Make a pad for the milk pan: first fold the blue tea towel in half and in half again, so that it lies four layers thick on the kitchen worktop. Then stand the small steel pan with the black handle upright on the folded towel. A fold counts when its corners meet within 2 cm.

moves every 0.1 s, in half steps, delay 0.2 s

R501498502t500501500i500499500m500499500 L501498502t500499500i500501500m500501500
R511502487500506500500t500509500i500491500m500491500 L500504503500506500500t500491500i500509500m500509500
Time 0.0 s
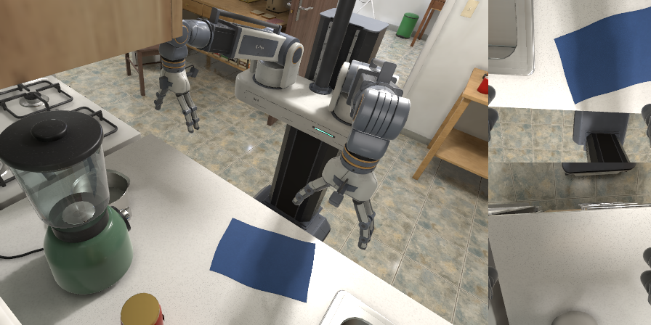C541 R465629446501600500579500439126t500425646i512574647m488574647e480574464 L556617349500600500421500561126t500575645i512426647m488426647e565563371

R524506462500516500500t500512500i500488500m500488500 L500512503500518500500t500488500i500512500m500512500
R539512434500530500500t500511499i500489499m500489499 L501522504500530500500t500489500i500511500m500511500
R552516412498538501500t500508499i500490499m500490499 L499530506500538500500t500492500i500511500m500511500
R559520402498544501500t500506500i500489500m500489500 L498534507500542500500t500494500i500511500m500511500
R563522399497544500500t500506500i500495500m500495500 L499536506498546501500t500494500i500504500m500504500
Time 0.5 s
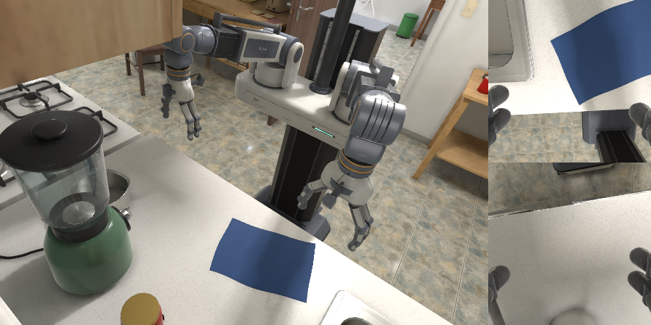C541 R470631437501600501569500428105t500438645i512560647m488560647e483575457 L556621349500600500430500572107t500562646i512439647m488439647e565565371

R561520401499546498500t500506500i500495500m500495500 L499536506498546501500t500494500i500504500m500504500
R560520399499546498500t500500501i500497500m500497500 L499536506500546500500t500501500i500501500m500501500
R561520398497544500500t500510501i500486500m500486500 L498536507500544500500t500495501i500509500m500509500
R561520398497544500500t500503500i500499500m500499500 L498536507500544500500t500499500i500502500m500502500
R561520401497546500500t500508499i500496500m500496500 L499536508500544500500t500496500i500502500m500502500
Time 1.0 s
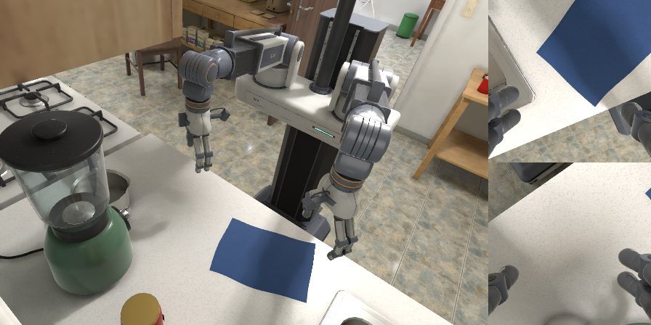C541 R485637410501600501536501407090t500444646i512551647m488551647e494579435 L556631350500600500464500593092t500556646i512447647m488447647e565573373

R561520401498546501500t500498499i500506500m500506500 L499534506500546500500t500484499i500510500m500510500
R561520401498544501500 L499536506498546501500t500499499i500498500m500498500
R561520401497544500500 L499536506498544501500
R556518407497542500500 L500532507500540500500
R550516419499536498500 L499528506500536500500
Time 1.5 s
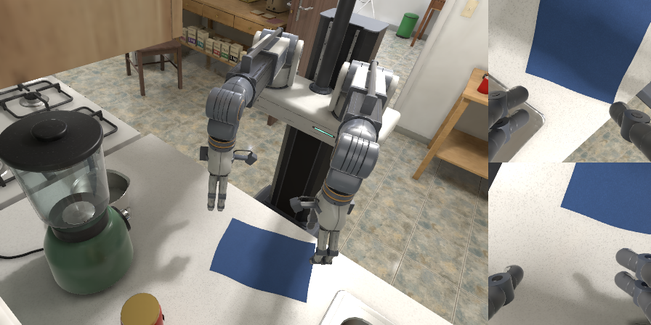C541 R501643384499600501498501400084t500449646i512550647m488550647e506584410 L555641351500600500503500600077t500547646i512453647m488453647e565581374

R538510437499528498500 L499520506500530500500
R528506454497522500500 L499516506500522500500
R518504474497514500500 L498508504500512500500
L500502503
hold
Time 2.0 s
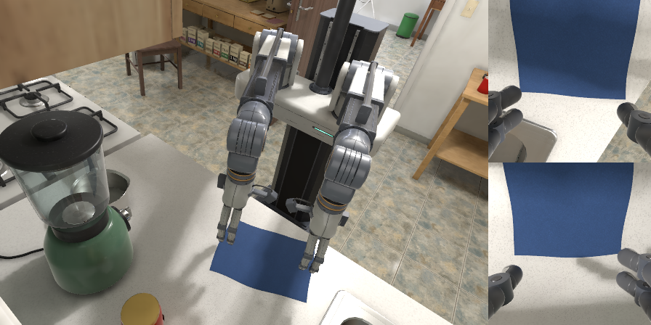C541 R511647367500600500471500404086t500448645i512551647m488551647e515587392 L555647352500600500529500596086t500552645i512449647m488449647e565587375

R500496503
hold
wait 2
R501494504 L501492504
hold
R501494504
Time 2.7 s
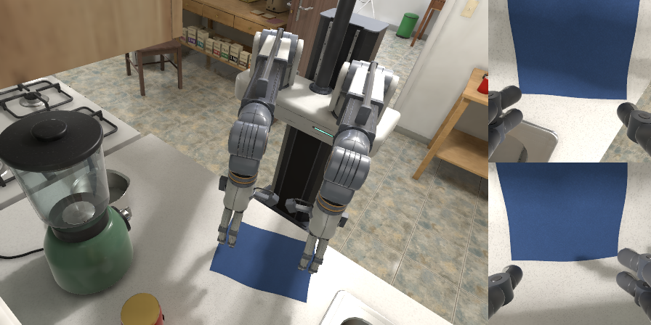C541 R511647366500600500470500405086t500448645i512551647m488551647e516587390 L555647352500600500530500595086t500552645i512449647m488449647e565588375

hold
hold
R502520506 L501520504498502501500
R503542508498502501500 L499542506
R504562509 L499562508497502500500
R503566508498502501500 L496568508497502500500
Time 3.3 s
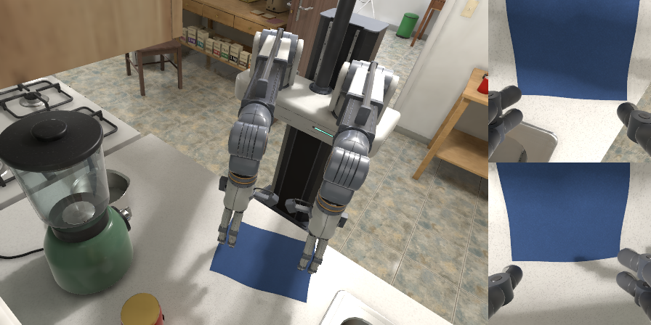C541 R511650367500600500470500405086t500448645i512551647m488551647e516588391 L555650353500600500531500595086t500552645i512449647m488449647e565589376

R503564508 L498562507
R501550504 L498550504500502500500
R501534502 L500534503
R500522503 L501522502
R501512502 L501512502
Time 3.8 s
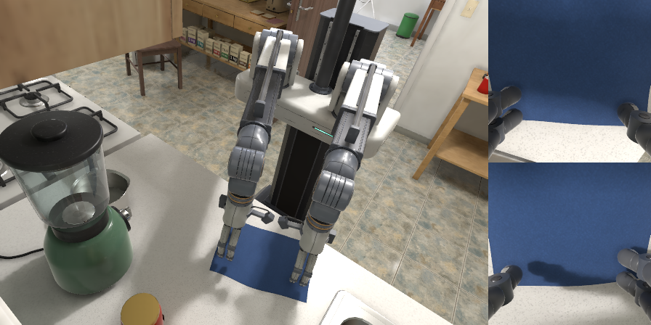C541 R512665368499600499469499405086t500448645i512551647m488551647e517601393 L554665354500600499532501595086t500552645i512449647m488449647e564602378

R500508503 L501508502
hold
hold
R501498502
hold
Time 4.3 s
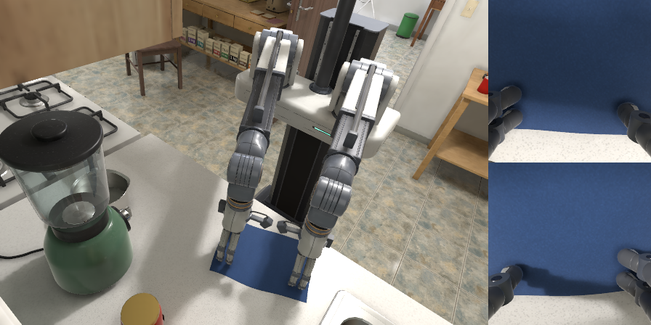C541 R512668368499600499469499405086t500448645i512551647m488551647e517605393 L554668353500600499532501595086t500552645i512449647m488449647e564605377

Li500500499m500500499
hold
hold
R501498502
hold
Rt500499500 Li500500501m500500501
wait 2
R501500502 L500500503t500499501
R501504502 L500502503
R501506502 L500504503502500499500
hold
Li500500499m500500499
hold
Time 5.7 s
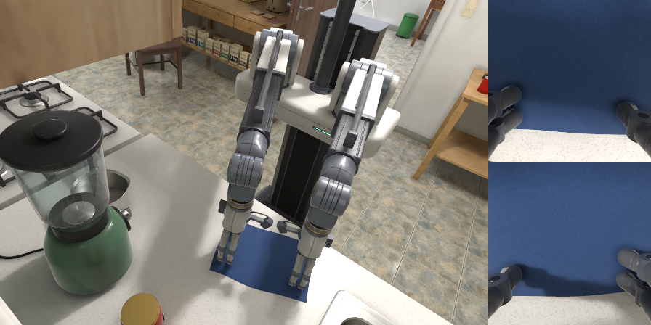C541 R512668368500600499469499405086t500448645i512551647m488551647e517605392 L554668354500600499532500595086t500552646i512449647m488449647e564605377

hold
Lt500501500i500501500
hold
R501504502500502500500
L501504502500500500500i500501501m500501501
hold
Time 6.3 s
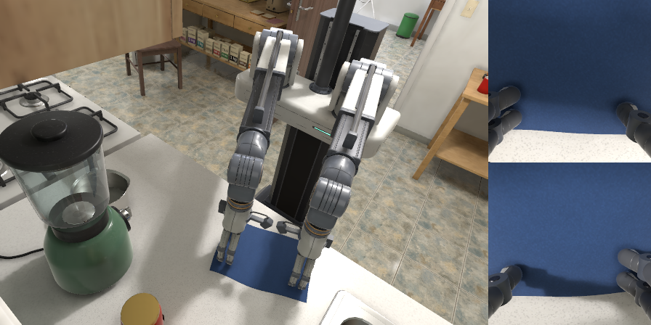C541 R512668368500600500469499405086t500448645i512551647m488551647e517605392 L554668354501600500532500595086t500552646i512448646m488448646e564605377

R500506503500500500500 Lt500501499
L500504503i500501501
Rt500500501
hold
hold
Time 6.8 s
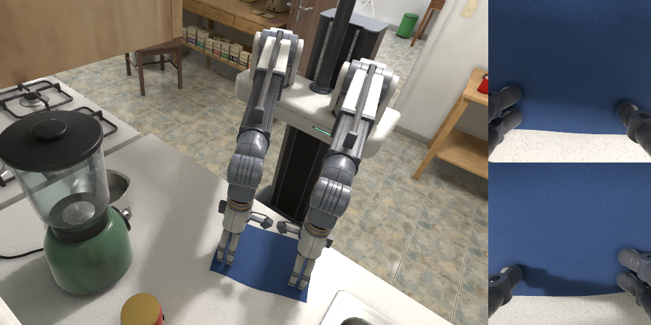C541 R512668368500600500468500405086t500448645i512551647m488551647e517605392 L554668354500600500532500595086t500552645i512449647m488449647e564605377

R500506500 Li500502500m500501500
R500506500500500500500t500499500
L501504502500500500500
R500504503500500500500 Lt500501501
hold
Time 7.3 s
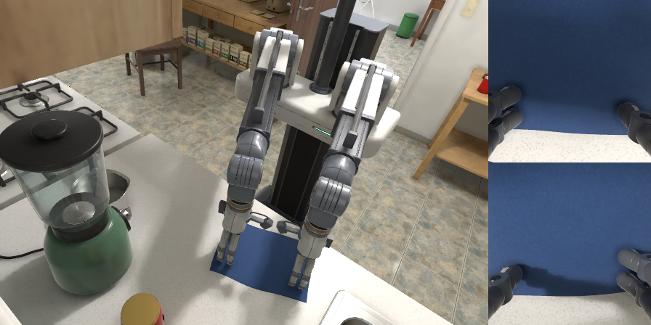C541 R512668368500600500468500405086t500448646i512551646m488551647e517605392 L554668354500600499532501595086t500552645i512449646m488449647e564605377

hold
hold
L500504503
R500506500i500499500 L500504503500500500500i500501501
Rm500499500
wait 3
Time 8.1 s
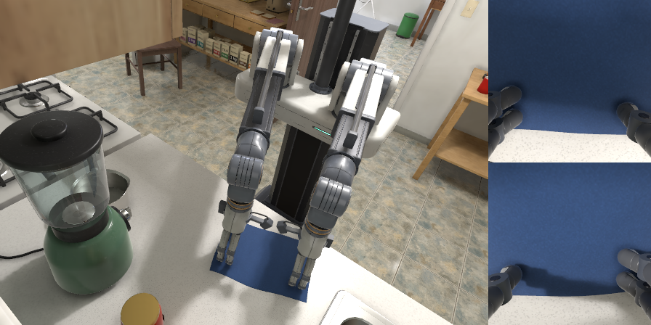C541 R512668368500600500468500405086t500448646i512551646m488551646e517605392 L554668354500600499532501595086t500552646i512449647m488449647e564605377

Rt500505500i500494500m500494500 Lt500496500i500504500m500505500
R500504503
Lt500496500m500505500
Rt500504500i500494500m500494500 Lt500496500i500505500m500505500
R500506500i500494500m500494500 Lt500496500m500505500
Rt500504500 L501502502t500501500i500505500m500505500
Rt500504500i500494500m500494500 Lt500501500i500505500m500505500
Rt500505500 L500504500i500505500m500505500
R500504503i500494501m500495501 Li500505500m500505500
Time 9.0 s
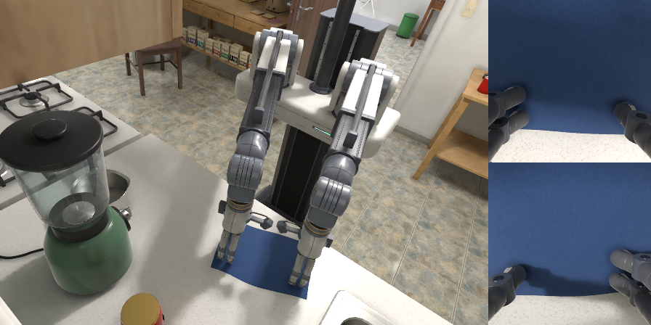C541 R512668368500600500468500405076t500451645i512544646m488544646e517605392 L554668354500600499532501595078t500550645i512453646m488456646e564605377

Rt500505501i500495501m500495501 L501504502502500499500i500505500m500505500
R500506503t500505500i500495500m500495500 Li500505500m500505500
Rt500505500i500495500m500495500 Li500505500m500505500
Ri500495500m500495500 Li500505500m500505500
R500504503t500505500i500495500m500495500 Li500505500m500505500
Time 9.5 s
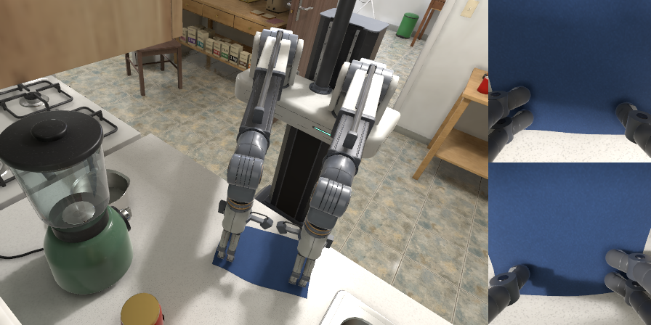C541 R512668368500600500468500405068t500455645i512540646m488539646e517605392 L554668353500600499532501595075t500551645i512458646m488460646e564605377

Rt500505500i500495500m500495500 Li500505500m500505500
R501506502t500505500i500495500m500495500 Li500505500
Rt500505500i500495500m500495500 Lm500505500
Rt500505500i500495500m500495500 Li500505501
Rt500505500m500495500 Lm500505501
R500504503t500505500i500495500m500495500 Li500505500
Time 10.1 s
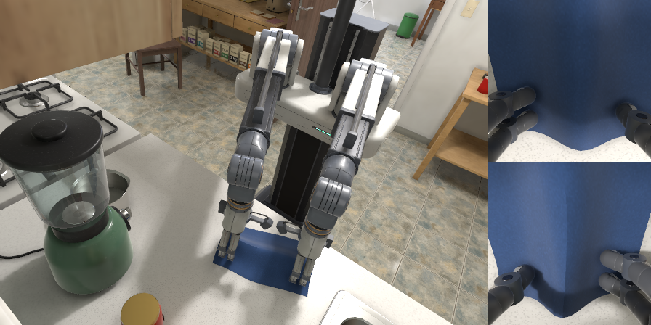C541 R512668368500600500468500405057t500460645i512535646m488534646e517605392 L554668353500600499532501595071t500551645i512462646m488464646e564605377

Rt500505500 L501504504i500505500m500505500
R498506501t500505500i500496500m500496500 Li500505500m500505500
Rt500505500i500496500m500495500 Li500505500m500505500
Rt500505500i500496500 Lm500505500
Rt500505500i500496500m500496500 Li500505500m500505500
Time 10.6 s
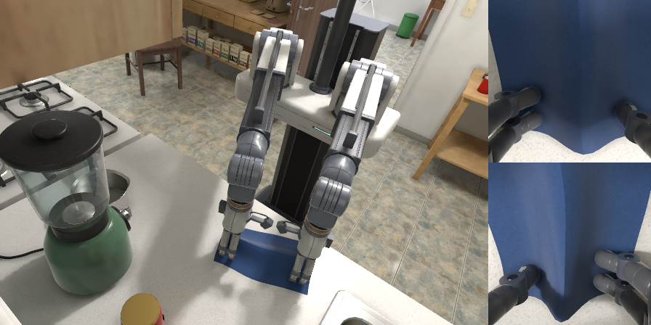C541 R512668368500600500468500405048t500464645i512530646m488529646e517605392 L554668353500600499532501595066t500551645i512466646m488468646e564605377

Rt500505500i500496500m500496500
R500504500t500505500i500496500m500496500 Li500504500m500505500
Rt500505500i500496500m500496500 Li500504500
Rt500505500i500496500m500496500 Li500504500m500505500
R498506501t500505500i500496501m500496501 Li500504500
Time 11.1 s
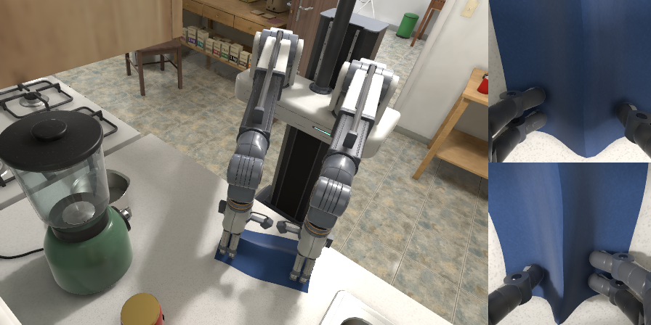C541 R512668368500600501468501405039t500468646i512525646m488524646e517605392 L554668353500600499532501595062t500551645i512471646m488472646e564605377

Rt500505500i500496501m500496501 Li500504500m500504500
Rt500505500i500496500m500496500 Li500504500m500504500
R500506503t500505500i500495500m500495500 Li500504500m500504500
R500504503t500505500i500495500m500495500 Li500504500m500504500
Rt500505500i500495500m500495500 Li500504500m500504500
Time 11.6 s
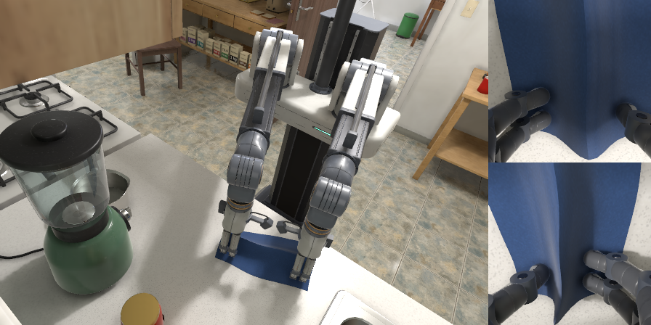C541 R512668368500600500468500405029t500474646i512520647m488519647e517605392 L554668353500600499532501595058t500551645i512475646m488476646e564605377

Rt500505500i500495500m500495500
R498506501t500505500i500495500m500495500 Li500504500m500504500
Rt500505500i500495500m500495500 Lm500499500
Rt500506500i500495500m500495500 Li500503501
Ri500495500m500495500 Li500503501m500498501
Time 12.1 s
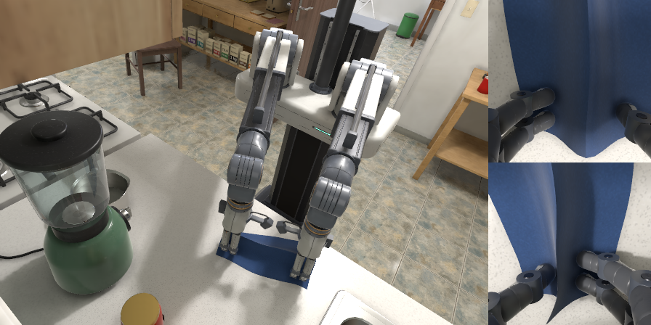C541 R512668368500600501468501405017t500479646i512514647m488512647e517605392 L554668354500600499532501595054t500551645i512479646m488480646e564605377

R498504501t500506500i500495500m500495500 Li500504501
Rt500506500i500495500m500495500 Li500504500
R500506500t500506500i500495500m500495500 Li500505500
Rt500501500i500494500m500495500 Li500505500
R499506498i500494499
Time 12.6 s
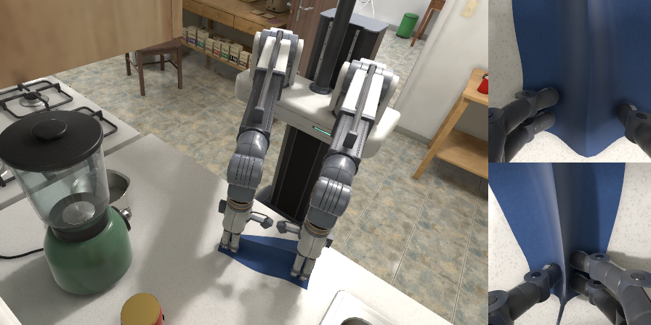C541 R512668368500600501468501405004t500485646i512507647m488505647e517605392 L554668354500600499532501595053t500551645i512482646m488479646e564605377

Rt500508497i500495497m500494497 Lt500495500i500501500m500501500
R498506501t500515494i500491495m500491495 Lt500488500i500506498m500506498
R500504503t500520491i500488493m500487493 Lt500482499i500510496m500511497
Ri500488494 Lt500481498i500512496m500512496
Lt500483498i500511497m500511497
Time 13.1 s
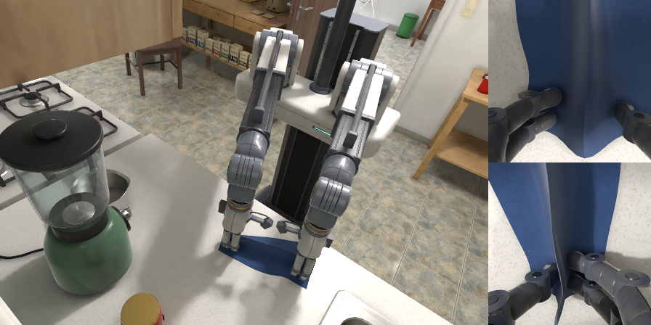C541 R512668368500600501468501405000t500486646i512504647m488503647e517605392 L554668354500600499532501595046t500546645i512485646m488481646e564605377

R499506498 Lt500487498i500510498m500509498
Lt500490498i500509499m500509499
Lt500491498i500508499m500508499
Lt500493499i500507499m500507499
L500500500t500494499i500507499m500506499
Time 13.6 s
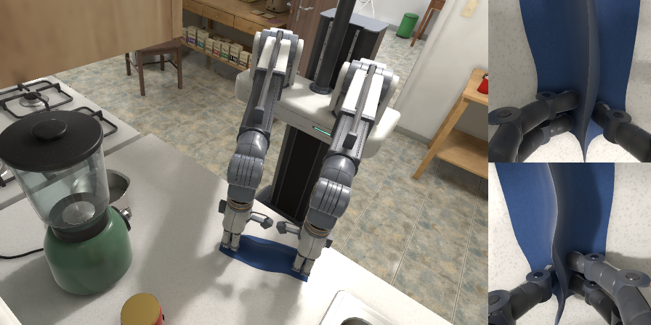C541 R512668368500600501468501405000t500487646i512503646m488503647e517605392 L554669354500600500532500595008t500525643i512501642m488497642e564605377

Lt500493499i500507499m500506500
Lt500492498i500507498
Lt500491498m500506499
Lt500490497m500506498
hold
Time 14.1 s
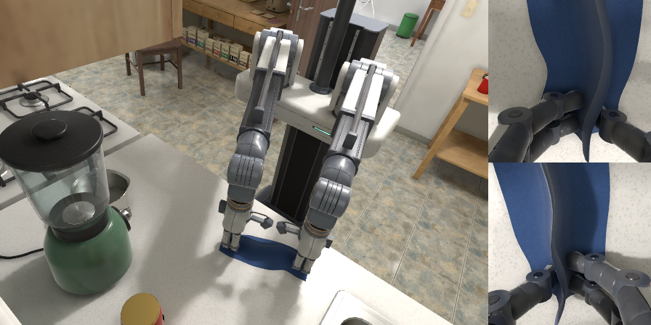C541 R512668368500600501468501405000t500487646i512503646m488503647e517605392 L554668354500600500532500595000t500522643i512505643m488504643e564605377

hold
R501498504 L499492498t500489497
R502488506 L498480494
R502472506 L499464496m500505498
R498454504 L498452501
R488434504 L489436505t500489496
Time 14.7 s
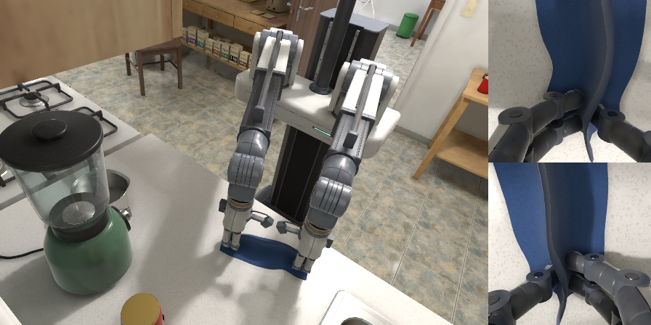C541 R512667368500600501468501405000t500487646i512503646m488503647e517604392 L554666353500600500532500595000t500522644i512505644m488506643e564604376

R476426505 L476428505498500501500
R466438508491502504500 L465438503491502504500m500505497
R458458511482504509500 L458460504482504509500
R453476514474506512500 L451480504474506512500
R446486515469508515500 L444488504469508515500
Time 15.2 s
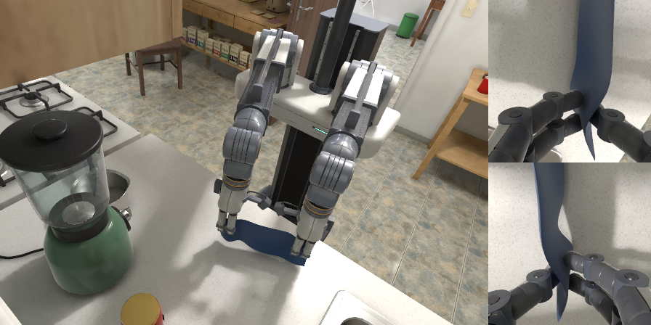C541 R507653369498600496468496405000t500487646i512502646m488503647e514592394 L549652353498600496533504594000t500521644i512505644m488507643e561592377

R439492515467508516500 L434494504467508516500
R431494518467508516500 L428496506467508516500
R429498518466508515500 L425498506466508515500
R427500516466508515500 L424498504466508515500
R427500516467506516500 L422498505467506516500
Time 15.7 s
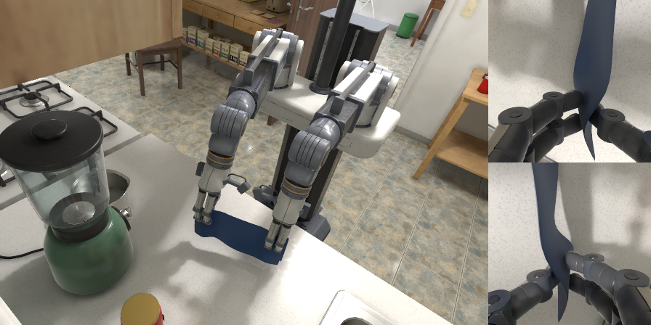C541 R492650372485594471464467413000t500487646i512502646m488504647e509592411 L532650353485594470536533587000t500521644i512504644m488507643e555593391

R427500516467506516500 L422498505466508518500
R429500518467508516500 L425496506466508518500
R430502517467508516500 L425498506467508516500
R429500515466508518500 L424498504467506516500
R429502515466508515500 L425498506466508515500
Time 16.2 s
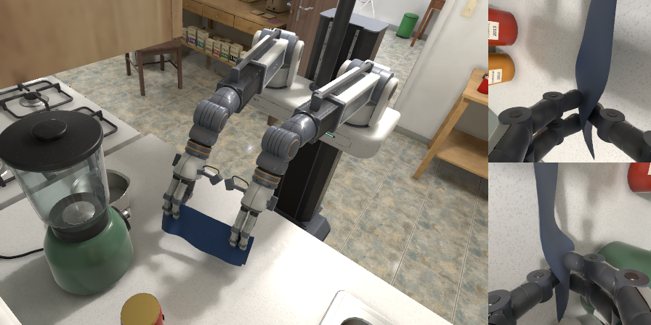C541 R473650375470580448465440428000t500487646i512502646m488504647e501600428 L512649353470579447535561571000t500521644i512504645m488506643e547599404

R432502515466508515500 L428498506465508516500
R438508513467506516500 L434502504466506515500
R455526513469504518500 L454520504467504516500
R477544517472502516500 L478538511472502516500
R509544536 L509542536
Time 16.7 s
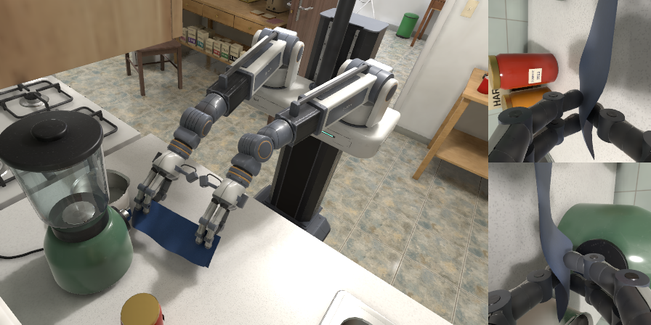C541 R455652377457557430471418451000t500487646i512502646m488504647e494611441 L493649353458556429529583548000t500521644i512504645m488506643e538610413

R531532556498500501500 L531534556498502501500
R539522563509500496500 L539526563509502496500
R533522555516500491500 L535524554516500491500
R522518536522502486500 L523520535522500486500
R513512521527502483500 L513514518527500483500
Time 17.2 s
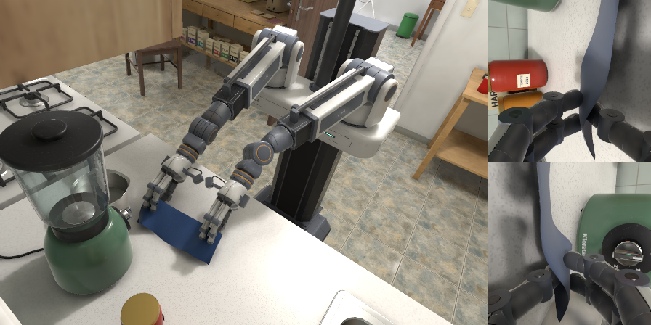C541 R459661388455551427473414456000t500488646i512502646m488504647e498623453 L496659364454551427526586543000t500521644i512504645m488506643e542621424

R508506511527500483500 L507510510527500483500
R504506509524498485500 L503508508525500484500
R503506508522500486500 L503506508522500486500
R504504505521500487500 L504504505521500487500
R504504505519500489500 L504504505517500490500
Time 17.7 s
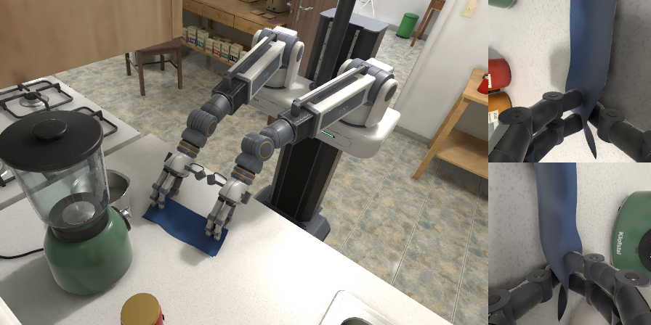C541 R462665393463571440463429440000t500487646i512502646m488504647e497617451 L499663369463571440537571560000t500521644i512504645m488506643e541616422

R502504506516500491500 L504504505516500491500
R502502506514500492500 L504504505514500492500
R504500505511500495500 L502502503510500493500
R502500503 L501500502506500495500
R501500502502500499500 L501498502
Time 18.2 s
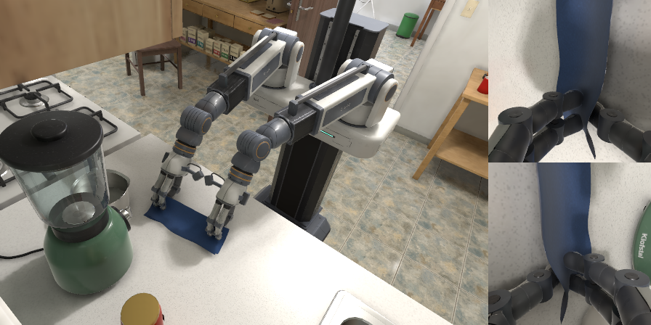C541 R463667394470582451457442430000t500487646i512502646m488504647e494613446 L500665370469581450542558569000t500521644i512504645m488506643e538612417

R501498502
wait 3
L503498500
L502500499
hold
L503498500
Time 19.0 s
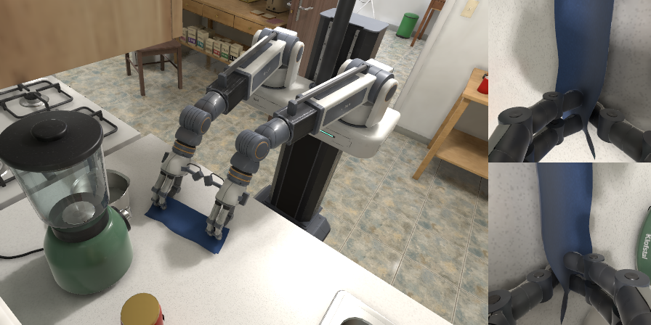C541 R463667394470583452457444430000t500487646i512502646m488504647e493612445 L500665370471583452543556571000t500521644i512504645m488506643e537611416

Li500508496
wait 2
R501494502t500514494i500494497m500490495
R501490502t500496499i500512501m500509500
R501488502t500476500i500529501m500527500
R502488506t500469500i500534501m500533500
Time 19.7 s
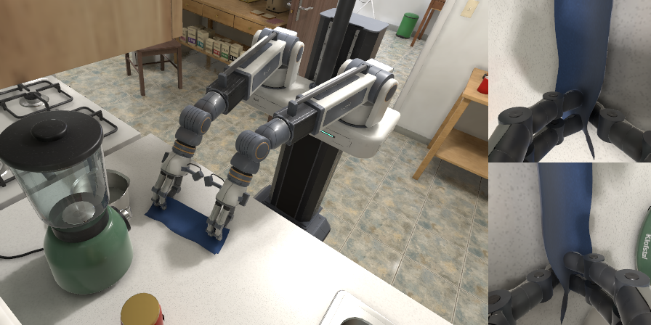C541 R463667395470583452457444430000t500487646i512503646m488504647e494612445 L500665370471583452543556571000t500521644i512504644m488506643e537611416

R508488514503500498500i500528500m500527500
R515492524509500496500t500482500i500517499m500518499
R522494533514500492500t500485500
R525492541519500489500t500486500
R528482544521500487500t500488500
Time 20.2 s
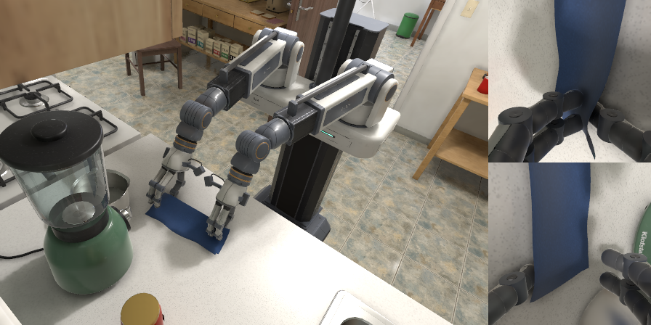C541 R464664397471584454456446428058t500464645i512539647m488537647e494609446 L500665370471583452543556570000t500521644i512504644m488506643e537611416

R524466542519496489500
R512436536521480495500t500503500
R494416532524462502500t500506501
R478418531523446508500t500506501
R470436534520438507500
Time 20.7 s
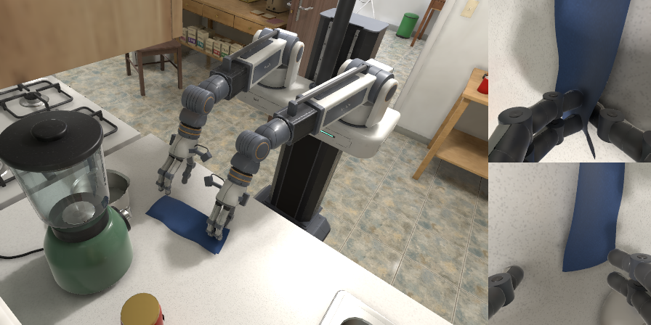C541 R470657407481593468456462418075t500450645i512542646m488542647e494600448 L500665370471583452543556571000t500521644i512504644m488506643e537611416

R471460529518434507500t500502500
R478478521513432508500 L501496502497502500500
R482490516510432507500 L500488503488512497500
R479492518510432507500 L498478507478522494500
R475492521512430506500 L494468512467534489500
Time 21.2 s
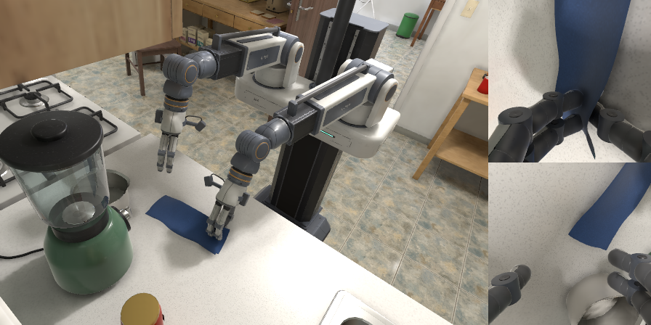C541 R464644414490596475507476403069t500456646i512542646m488542647e485587449 L500665370471582452544557570000t500521644i512504644m488506643e537611416

R475492523512430506500 L491464514459540485500
R474494522510432507500 L487464517456542480500
R472494523510432507500 L486464518455542479500
R472496523510430507500 L481468521453540477500
R475494523510430507500 L478470524454538474500
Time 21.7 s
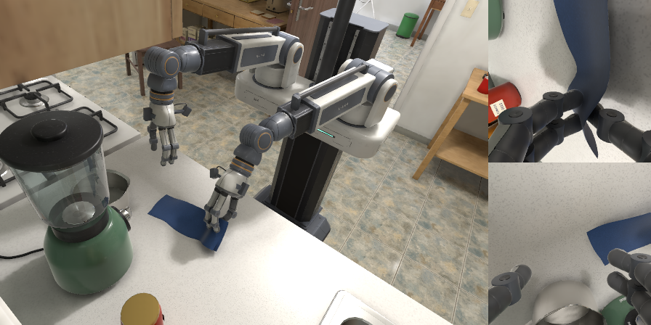C541 R458642419498598480563486423069t500457646i512542646m488542647e475585450 L498658372463570439566566536000t500521644i512504645m488506643e540611425

R475494523510432507500 L475474526457536469500
R474494522512432506500 L472474526460536465500
R474496522512432506500 L467478529463536460500
R474496522510430507500 L465480530468536456500
R475494523510430507500 L464484532471534454500
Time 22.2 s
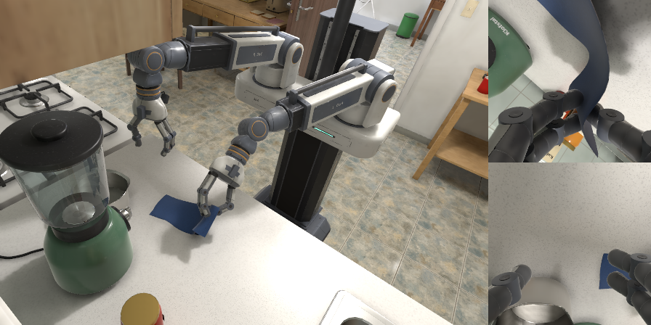C541 R451642425502599489596495472069t500457646i512542646m488542647e466583450 L492651377456555429585551487000t500521644i512504645m488506643e540612434

R477494522509434506500 L464490532472534456500
R480494517509446506500 L467494526476530461500
R485496513506460505500 L475496521480522470500
R493496508504476502500 L487498512490512483500
hold
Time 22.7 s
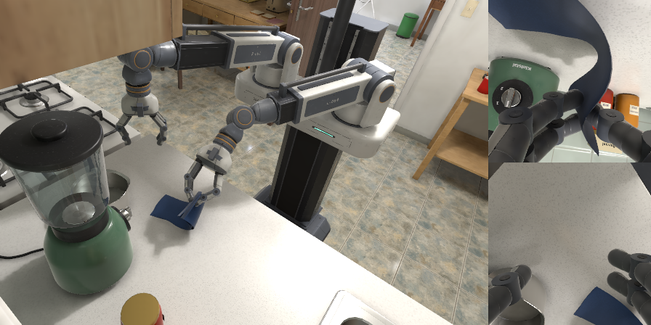C541 R445641430501600498596500529069t500457646i512542646m488542647e461582449 L482648385455554429587509452000t500521644i512504645m488506643e532611440

L501496502500502500500
hold
hold
hold
hold
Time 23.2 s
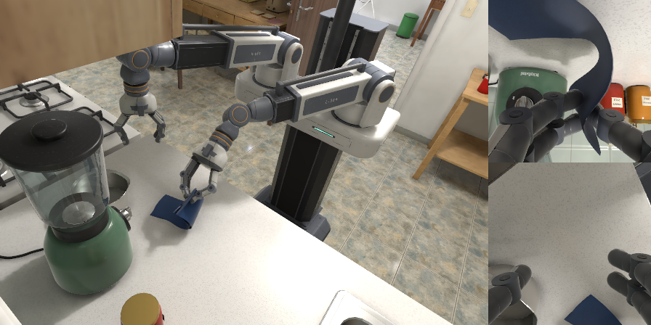C541 R443641431500600500592500539069t500457646i512542646m488542647e461582449 L481648386455554429585500447000t500520644i512504645m488506643e530611441

hold
R503496500
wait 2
R503498500
hold
L498500504496502495500
L490502510490506483500
L479506518483514470500
L473510525479520461500
L470514527475526456500
L472516526474528455500
